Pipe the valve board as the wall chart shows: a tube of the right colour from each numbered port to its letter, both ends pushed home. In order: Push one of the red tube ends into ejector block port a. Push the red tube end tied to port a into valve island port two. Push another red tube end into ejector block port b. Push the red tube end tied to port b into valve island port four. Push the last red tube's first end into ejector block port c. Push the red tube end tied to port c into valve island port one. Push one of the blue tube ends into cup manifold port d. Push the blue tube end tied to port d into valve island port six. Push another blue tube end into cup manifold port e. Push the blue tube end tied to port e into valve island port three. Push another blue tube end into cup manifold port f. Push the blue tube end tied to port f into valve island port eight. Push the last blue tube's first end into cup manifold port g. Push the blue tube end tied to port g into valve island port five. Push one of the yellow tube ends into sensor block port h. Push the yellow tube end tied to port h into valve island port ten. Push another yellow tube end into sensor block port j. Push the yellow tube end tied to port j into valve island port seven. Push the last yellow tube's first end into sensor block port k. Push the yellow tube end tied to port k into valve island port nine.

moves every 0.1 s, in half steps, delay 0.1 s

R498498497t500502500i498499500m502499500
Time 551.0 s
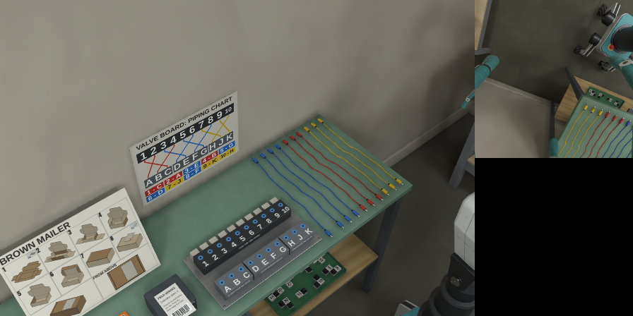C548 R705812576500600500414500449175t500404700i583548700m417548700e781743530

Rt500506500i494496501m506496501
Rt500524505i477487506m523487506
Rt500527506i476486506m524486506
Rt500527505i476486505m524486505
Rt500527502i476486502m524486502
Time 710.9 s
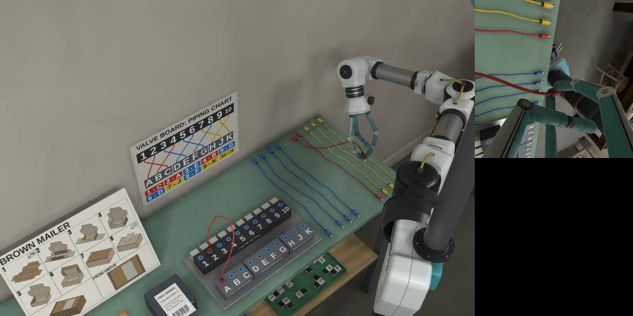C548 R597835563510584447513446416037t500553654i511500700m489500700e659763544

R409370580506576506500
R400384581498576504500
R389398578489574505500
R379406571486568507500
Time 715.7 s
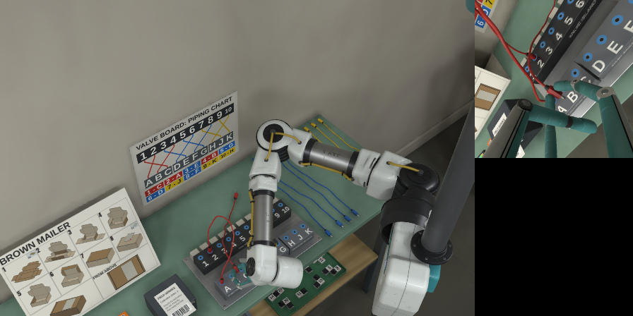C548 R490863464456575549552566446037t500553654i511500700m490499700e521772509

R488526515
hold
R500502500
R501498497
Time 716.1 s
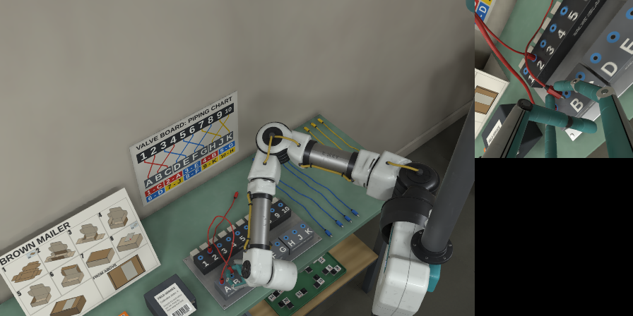C548 R487869467454574550552567447037t500553654i511500700m490499700e521773510

hold
hold
R502496499
R509494503
R518490512
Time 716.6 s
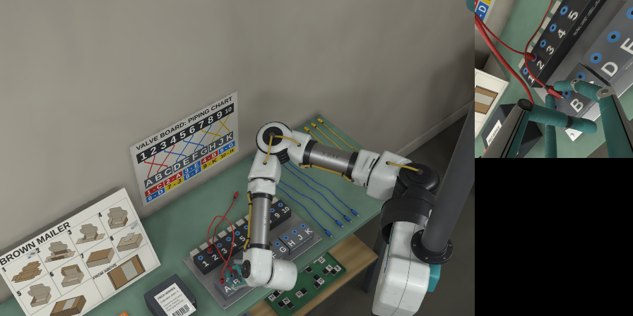C548 R487869467454574549552567447037t500553654i511500700m490499700e521773510

R527490526499502498500
R528490539496504498500
R528496553495508496500
R528500563492510496500
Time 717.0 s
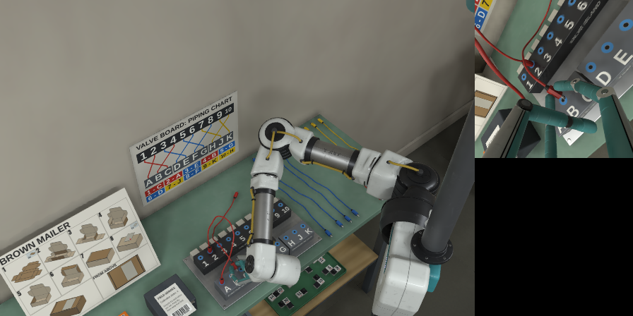C548 R490868471455575549552566446037t500553654i511500700m490499700e524772514

R524504566492512496500
R522504562492512496500e549484563
R518510553495510496500e541490552
R515516541495508496500
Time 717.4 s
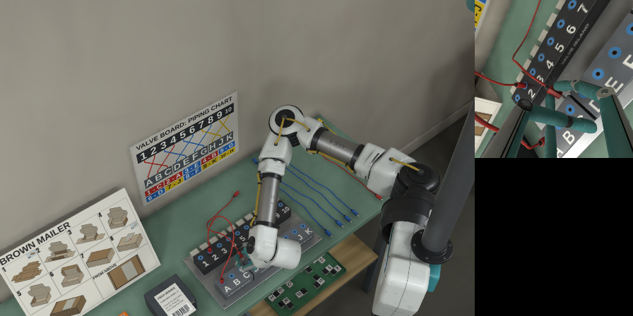C548 R495868482460578548550563440037t500553654i511500700m490499700e532771525

R511526524
R507530510
R504528502
R501522497
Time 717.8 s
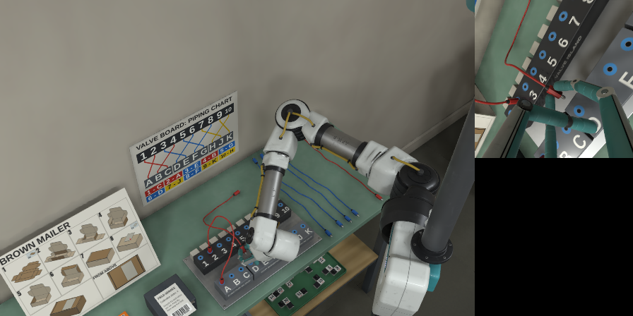C548 R497873488463580548549560437037t500553654i511500700m490499700e536772530

hold
hold
hold
hold
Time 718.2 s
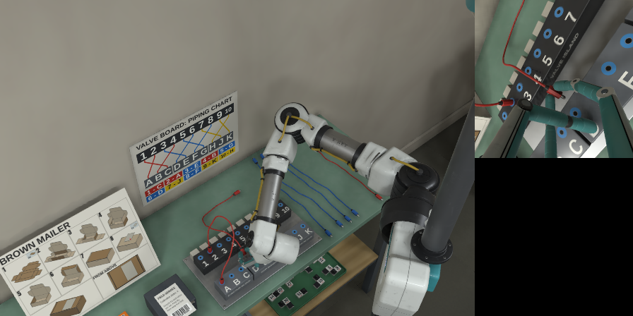C548 R497876487463580548549560437037t500553654i511500700m490499700e535774529

R504498495
R507498493
R508496490499500498500
R506492491495500496500
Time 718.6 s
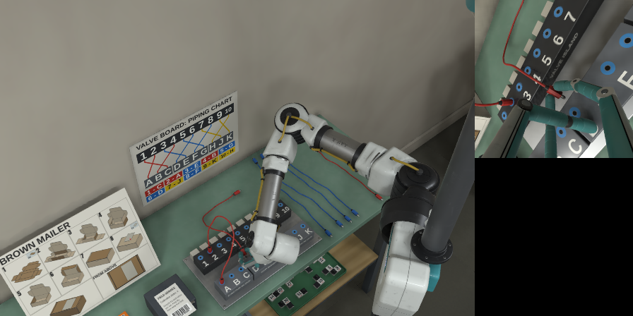C548 R498876487463580548549560437037t500553654i511500700m490499700e535774529

R504490492494500494500
R504488492492500496500
R506490491494500494500
R506490491494500494500
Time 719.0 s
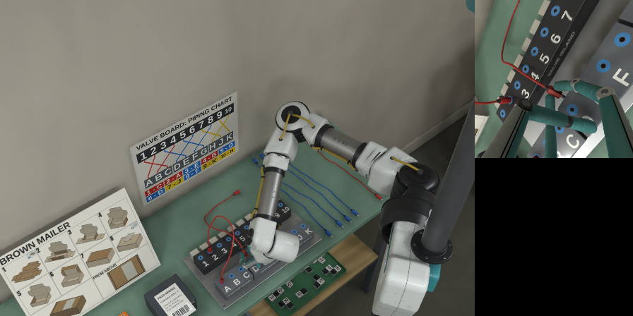C548 R498875486465582545550557435037t500553654i511500700m490499700e536773530

R507492493494500494500
R504494492492500496500
R506494491492500496500
R506494491494500494500
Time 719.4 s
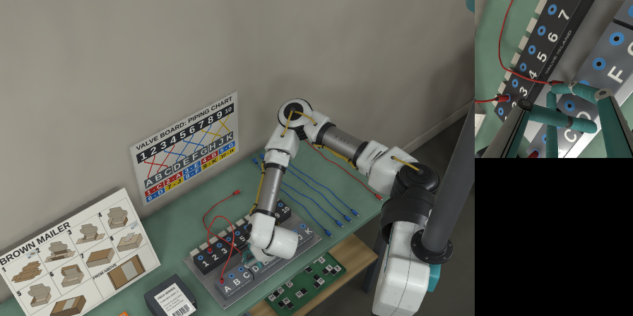C548 R499874485468585542552553433030t500553654i505499698m495499698e538772532

R506494491494500494500
R506496491494500494500
R504496492494500494500
R506496491495500496500e508492509
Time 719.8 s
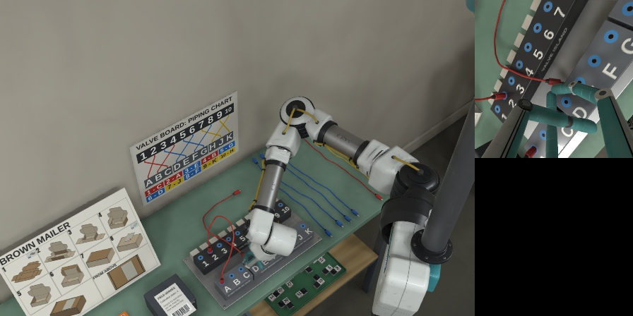C548 R500873483470587538554548431030t500553654i505499698m495499698e540772533

R504498492496500498500
hold
hold
R502498499
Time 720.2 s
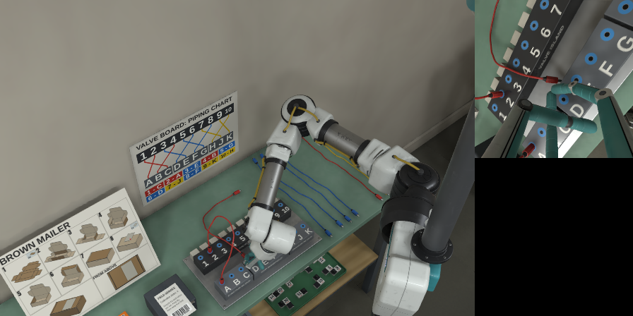C548 R501874482472589536554546430030t500553654i505499698m495499698e540771534

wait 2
Ri504506500m496506500
hold
Ri504506500m496506500
Ri507505501m493505501
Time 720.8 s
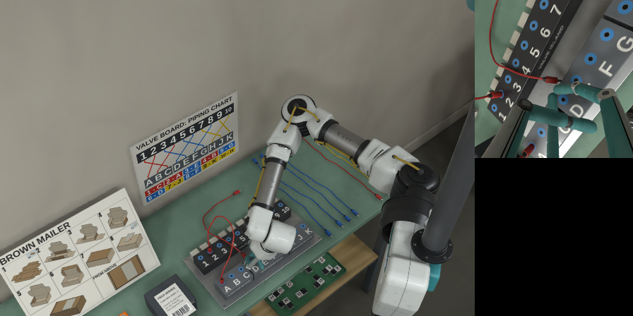C548 R501874482472589536554546430034t500553654i508503698m492503698e540771534

Ri507504501m493505501
Ri507504501m493504501
hold
hold
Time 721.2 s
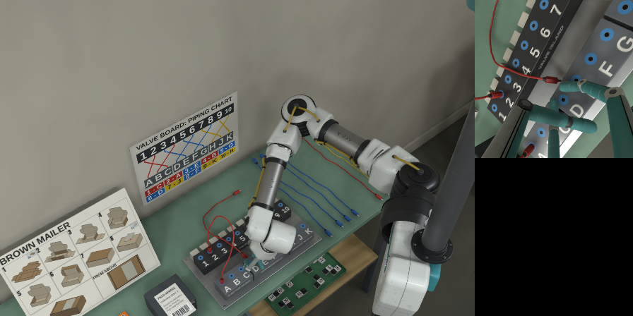C548 R501873482472589536554546430047t500553654i516509699m484509699e540771534

hold
R502494503492496496500
R504492509485492488500
R505488518475488481500
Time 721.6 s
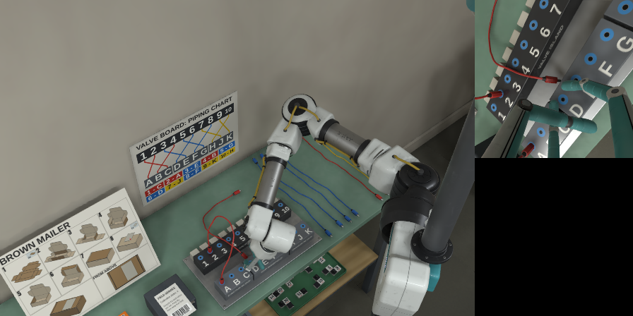C548 R501873483474591533557542429049t500553654i517510700m483510699e543770537

R507486524467486476500
R504484528460482472500
R502484532453480469500
R497488531452478467500
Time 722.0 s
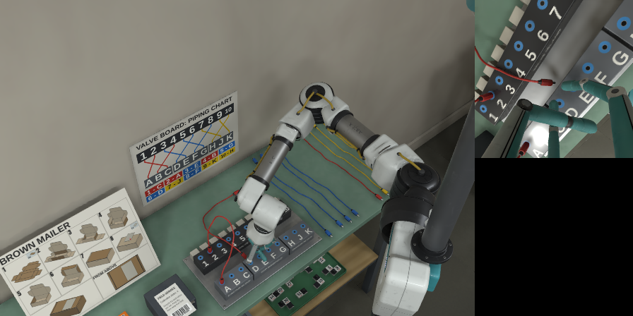C548 R503872486485598514567521429049t500553654i517510700m483510699e554768545

R489494531449480467500
R482498527453480469500
R478504524454480470500
R473508518459482474500
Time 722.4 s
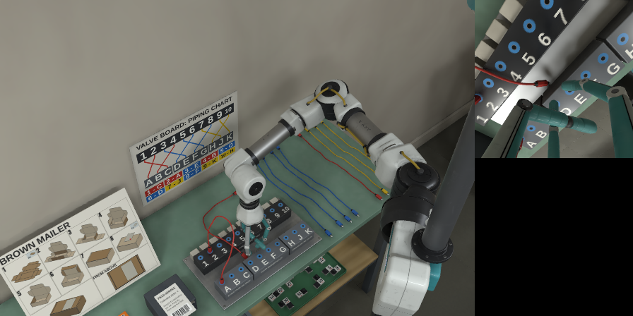C548 R502871489504599486576487436049t500553654i517510700m483510699e566771551

R469514515466484477500
R468516509475488483500
R467518505481492489500
R472516502488494493500
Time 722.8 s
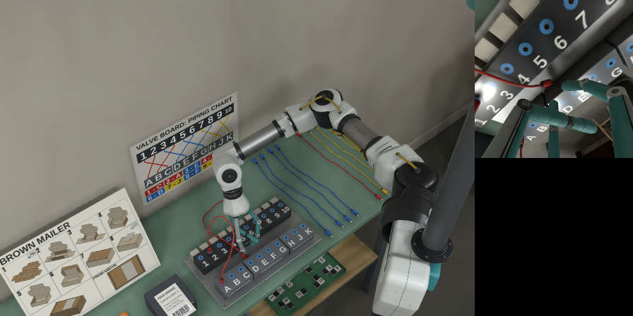C548 R497874491520592466578464448049t500553654i517510700m483510699e561779548

R477512501492496496500
hold
R494502499
hold
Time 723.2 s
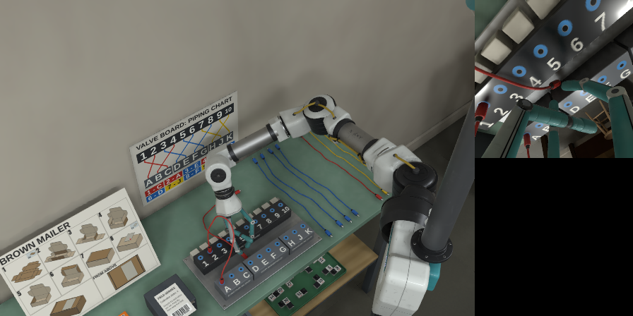C548 R495876491523590463578460451049t500553654i517510700m483510699e558781546

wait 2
R501504497
R501512494
R503520493
R503526493
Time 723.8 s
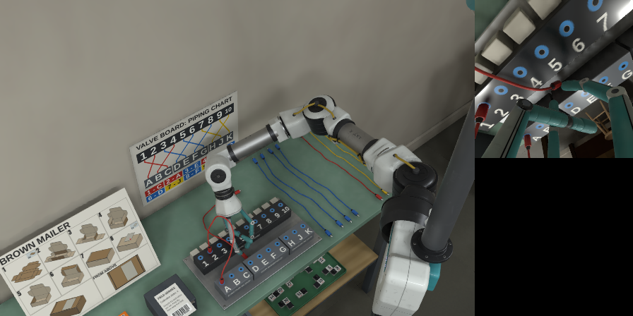C548 R494877491523590464578461451049t500553654i517510700m483510699e558782546

R504526492e495508496
R504522492
R503516493
R504512495
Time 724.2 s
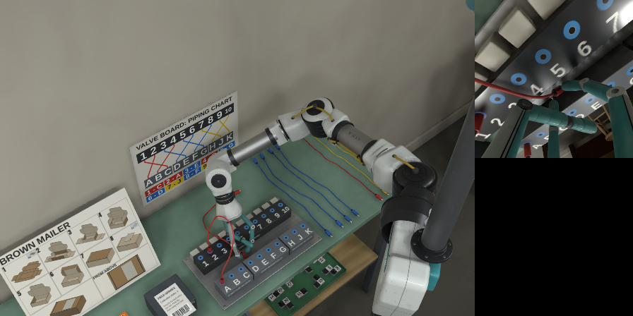C548 R495881490523590464578461451049t500553654i517510700m483510699e557783545

R502508496500502500500
hold
R501498497
hold
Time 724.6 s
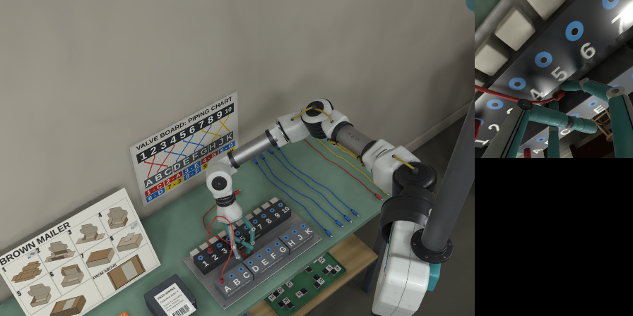C548 R495883490522590463577461450049t500553654i517510700m483510699e557784545

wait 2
Ri495497501m505498501
hold
Ri495497500m505497500
Ri494496499m506496499
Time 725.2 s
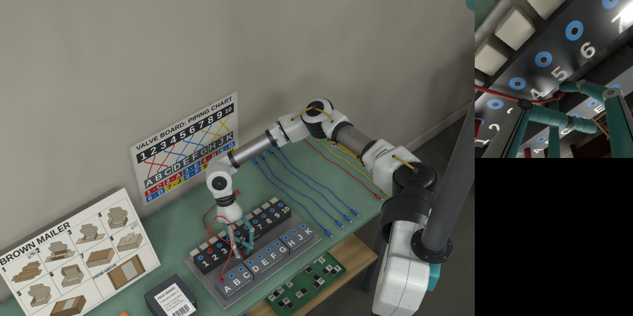C548 R495883490522590463577461450042t500553654i513507700m487508700e557784545

Ri495497499
Ri493497499m507496499
Ri491498498m508497499
Ri490498498m509498498
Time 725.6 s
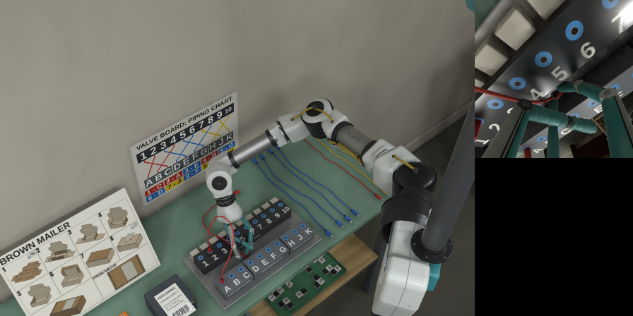C548 R495883490522590463577461450039t500553654i511505701m489504701e557784545

Ri488499496m512499496
Ri487500496m513501496
Ri487501496m514501496
hold
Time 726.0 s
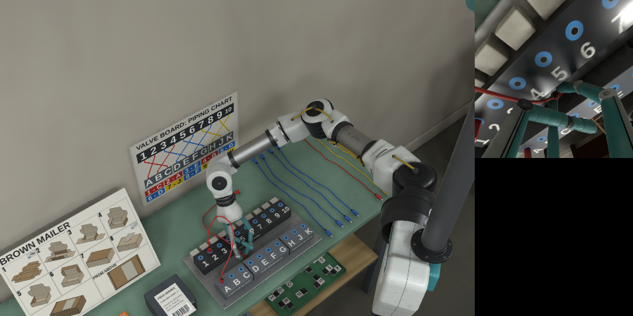C548 R495883490522590463577461450038t500553654i510506701m489506701e557784545

hold
hold
hold
hold
R503482501
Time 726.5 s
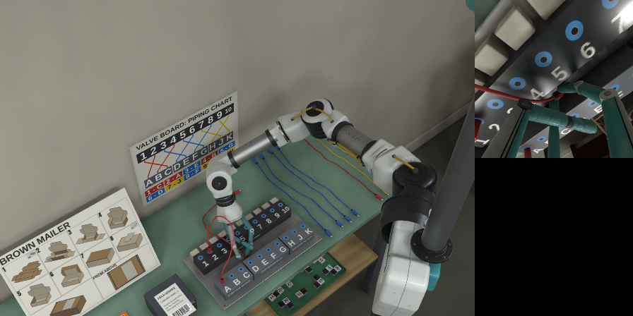C548 R495883490522590463577461450039t500553654i511506701m490506701e557784545

R506464501
R508440502501500502500
R515424497504500502500
R528416481511504509500
